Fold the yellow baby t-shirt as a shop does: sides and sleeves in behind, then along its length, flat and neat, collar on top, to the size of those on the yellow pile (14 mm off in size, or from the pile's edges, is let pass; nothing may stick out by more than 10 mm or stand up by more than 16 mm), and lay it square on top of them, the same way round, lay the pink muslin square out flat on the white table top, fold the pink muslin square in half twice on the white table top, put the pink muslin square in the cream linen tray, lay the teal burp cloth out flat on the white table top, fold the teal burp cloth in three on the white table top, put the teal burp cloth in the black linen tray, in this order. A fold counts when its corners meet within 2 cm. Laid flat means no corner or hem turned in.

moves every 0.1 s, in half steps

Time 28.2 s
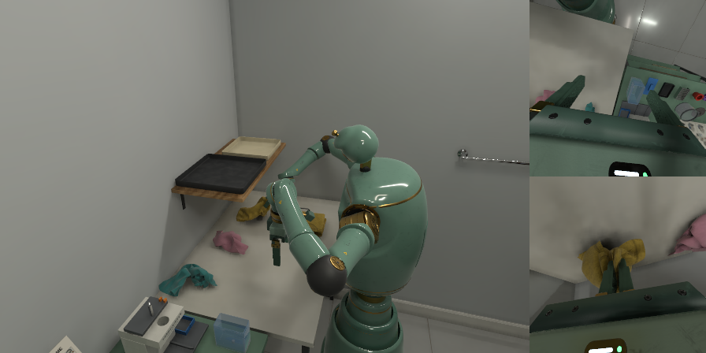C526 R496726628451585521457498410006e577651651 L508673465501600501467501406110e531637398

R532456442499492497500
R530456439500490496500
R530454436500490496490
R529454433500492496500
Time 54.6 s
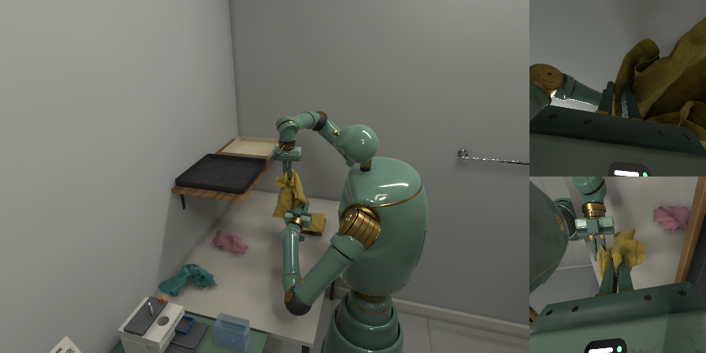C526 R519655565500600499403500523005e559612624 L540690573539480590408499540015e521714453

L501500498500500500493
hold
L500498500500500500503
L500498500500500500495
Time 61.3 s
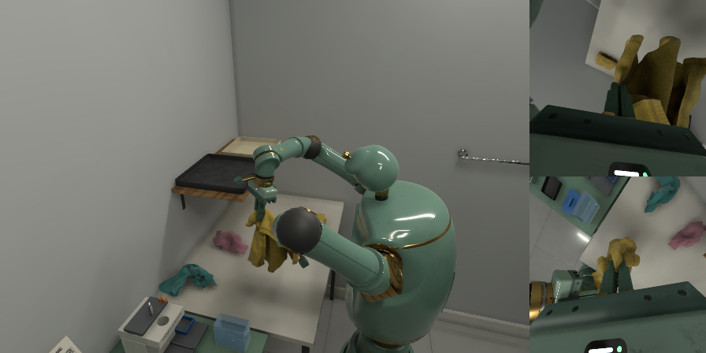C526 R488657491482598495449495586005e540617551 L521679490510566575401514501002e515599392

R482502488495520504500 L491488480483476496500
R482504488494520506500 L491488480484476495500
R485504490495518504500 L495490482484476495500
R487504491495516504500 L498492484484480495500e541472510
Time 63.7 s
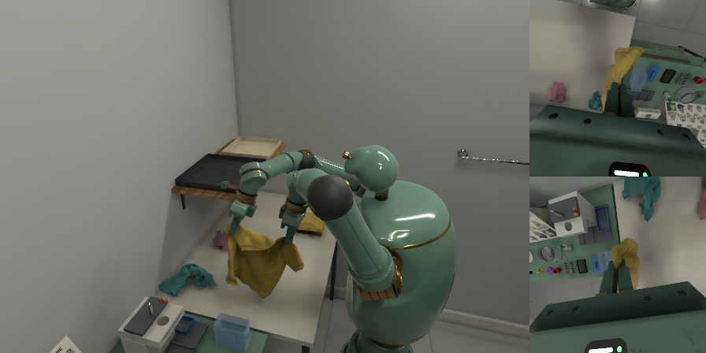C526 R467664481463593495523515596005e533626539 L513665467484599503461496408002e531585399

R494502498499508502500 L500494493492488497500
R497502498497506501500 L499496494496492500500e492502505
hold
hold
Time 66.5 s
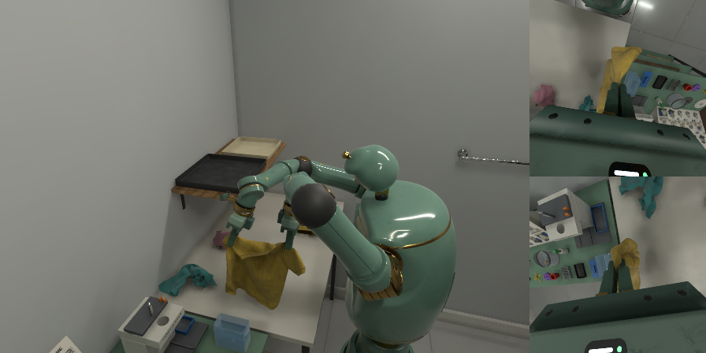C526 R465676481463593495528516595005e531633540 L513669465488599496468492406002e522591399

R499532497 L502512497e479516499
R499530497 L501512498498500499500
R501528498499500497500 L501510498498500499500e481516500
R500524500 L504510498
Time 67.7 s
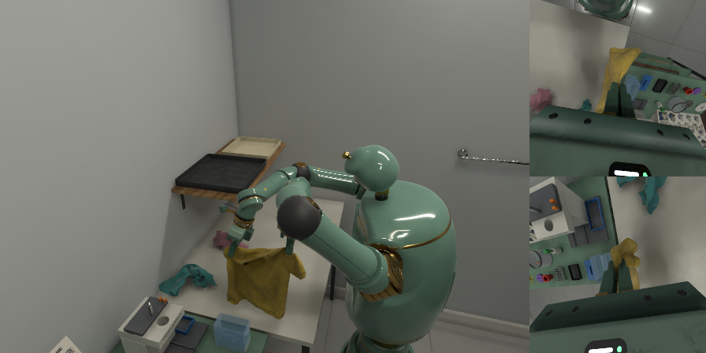C526 R464687480465593495528516595005e529639540 L513673465491599495468492406002e514597398

hold
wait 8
R502508501 L501504503
R502516504 L501508506
R501522506 L503512507
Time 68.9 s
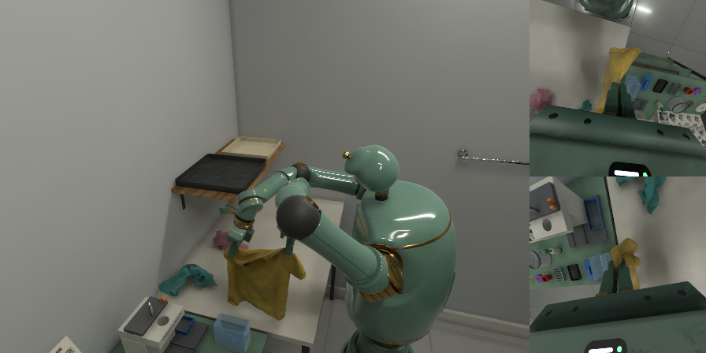C526 R464689481465593495528516595005e529640540 L513674465491599495468492405002e514597399

R501526506 L503512509501500503500
R503530507 L503514509
R503530509 L505514510
R503530509 L505516510501500503500
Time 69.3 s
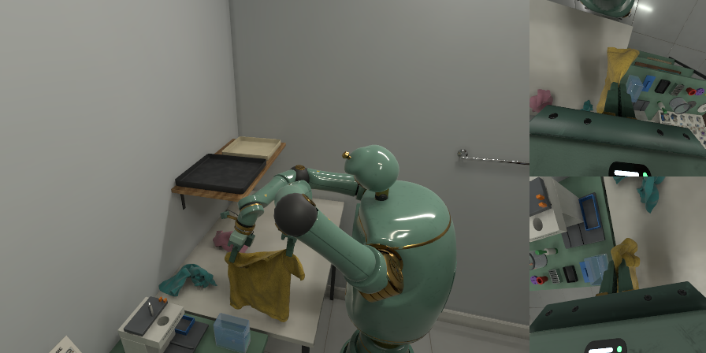C526 R465694482465593495528516595005e529644542 L514677467490599495468492406002e513598402

R502528508497500501500 L504518512
R503528509 L506518513502500501500
R504528512 L506520516
R506526513 L507520519502498501500
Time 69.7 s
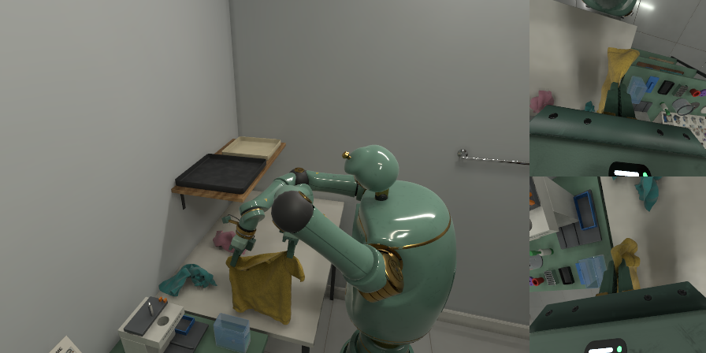C526 R465701484465593494528517595005e529648545 L515682470489599496468492405002e511599407

R506526516 L507522519
R507526519499500502500 L510524521502500501500
R507528519497500501500 L511526524
R509528520 L510528528
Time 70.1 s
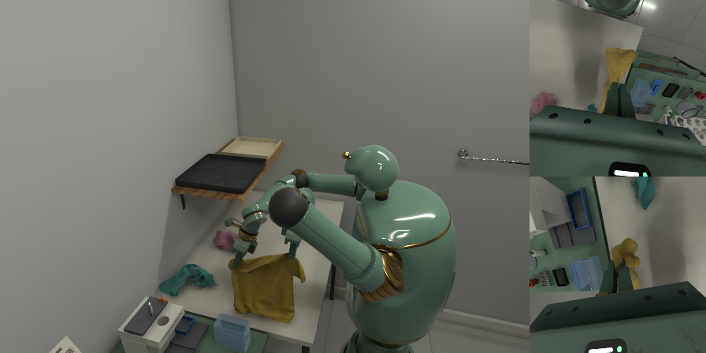C526 R466707488464593493527518594005e530652550 L516687475488599496469492405002e510600414

R508526522497502501500 L509528530502500501500
R508526524 L510530528
R508526524497500501500 L512530529
R508526524 L511532531503500499500
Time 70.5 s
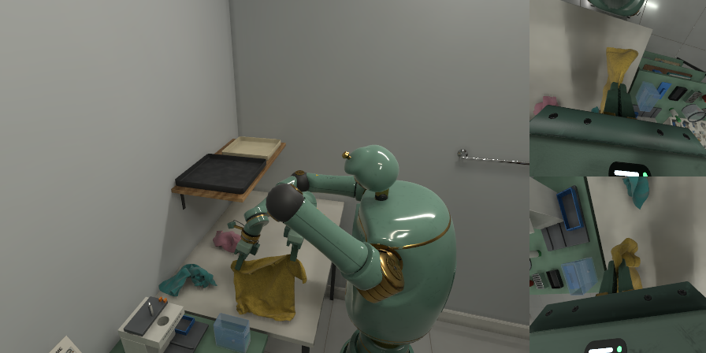C526 R468712492464593492528519594005e532656555 L518693480488599496468493405002e509602423

R510528525497500501500 L510534533
R510526525 L513534532502500501500
R510524528499500502500 L513532535
R511524526496500502500 L512532534502500501500
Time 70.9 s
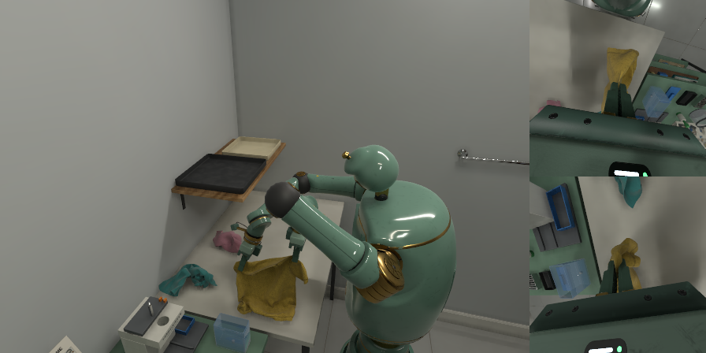C526 R470718498464593490527521594005e535659561 L520700487487599497468494405002e508606433

R510524525 L510532533
R510524525 L513532532
R509522527497500501500 L513532532502500501500
R510524525 L513532532
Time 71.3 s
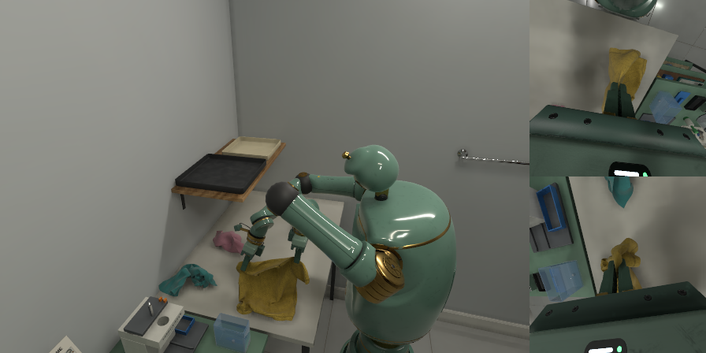C526 R472723503463592488527523594005e538663566 L523708494487599498468494405002e509611443

R510524525497500501500 L511530531503500502500
R508522524 L511528531
R508520522497500501500 L511528531
R509520520 L512530529503500499500
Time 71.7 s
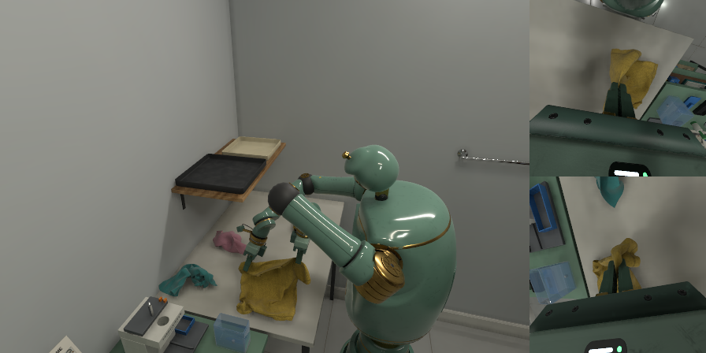C526 R474729509463592486526525593005e541666571 L525715502486599499469495405002e510616451

R508520522497500501500 L511530531e500532529
R508520522496500502500 L511532531504500500500e494542524
R508520524 L511532531e490550522
R509520523497500501500 L513532532504500500500e489556521
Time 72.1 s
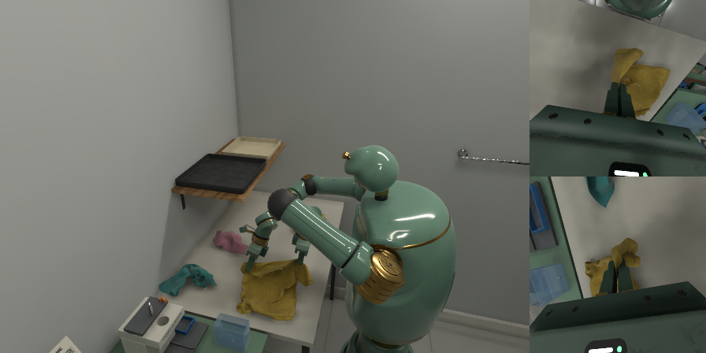C526 R475733514462591485526527593005e545670575 L527721508487599501468497405002e509625457

R509522523497500501500 L513534535e490556522
R508520524 L513534535504500500500e494558520
R510522525497500501500 L512536536504500500500e494564517
R506518523496500502500 L510532535504500500500e496562514
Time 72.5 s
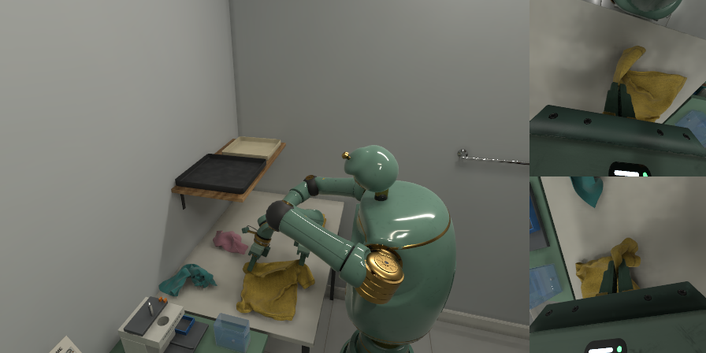C526 R477738520461591483525528593005e549672578 L530730516487599504468499405002e508637461

R509520523 L512534534504500500500e499564513
R509518523497500501500 L512532534506500502500e501560513
R509518523497500501500 L513532532e504560512
R508518522497500501500 L511530531504502500500e506560509
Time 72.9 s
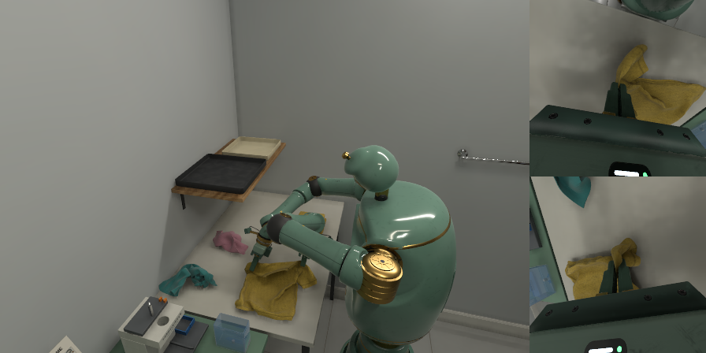C526 R479743524461590481525530592005e553675582 L532737524486599506468502405002e508651464

R506516520497500501500 L509528530504500500500e508558505
R508514517497500501500 L510526528504500500500e508556505
R506514516497500501500 L510524525504500500500e511554505
R505512515497500501500 L509522523504500500500
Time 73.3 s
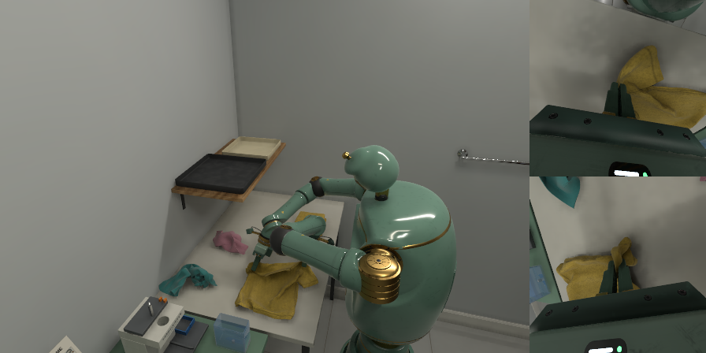C526 R480746529460589479524532592005e556677584 L534743530486599509468504405002e510663466

R504508512 L509518520e512536503
R505508510 L506516516503500499500
R503508509497500501500 L504512512e507528500
R501504506 L503506507
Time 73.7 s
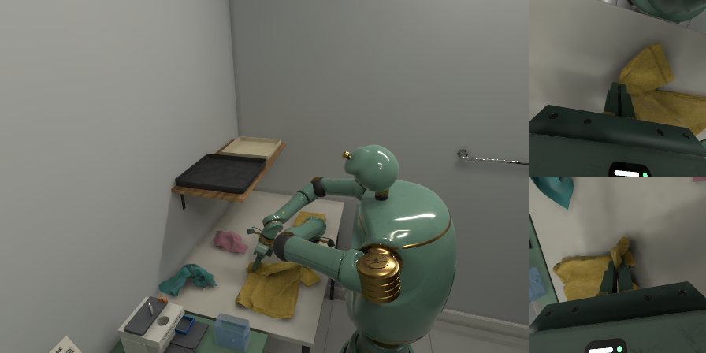C526 R481748531460589479524533591005e558678585 L535746533487599510468505405002e513670466

L502502501502500501500
hold
hold
L500498500
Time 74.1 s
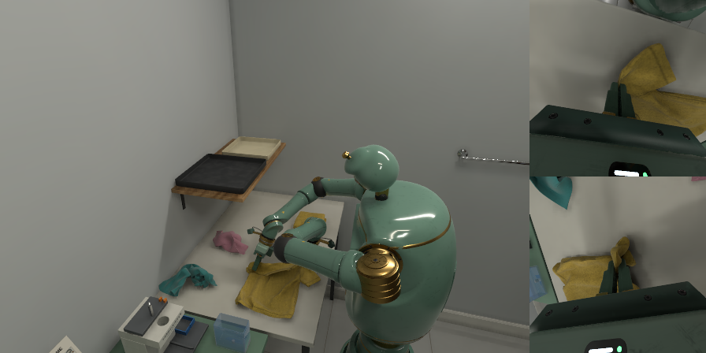C526 R481748531460589478524533591005e558678585 L535747534486598511468506406002e513671466

hold
R501498498500500500515
R501498498500500500507
R500500500
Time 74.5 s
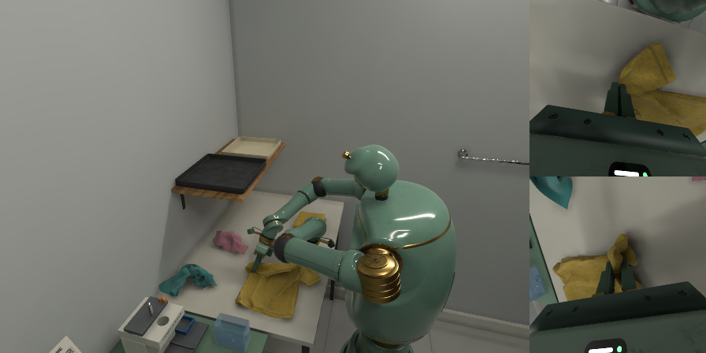C526 R481748531460589478524533591012e558678585 L535747534486598511468506406002e513670466

R500500500500500500497
hold
R501498498500500500503
R500498500500500500514
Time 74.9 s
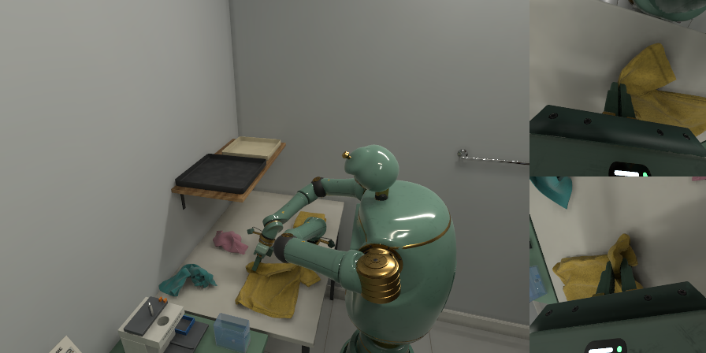C526 R481748531460589478524533591023e558678585 L535747534486598511468506406002e513670466

hold
hold
hold
R501500498500500500512
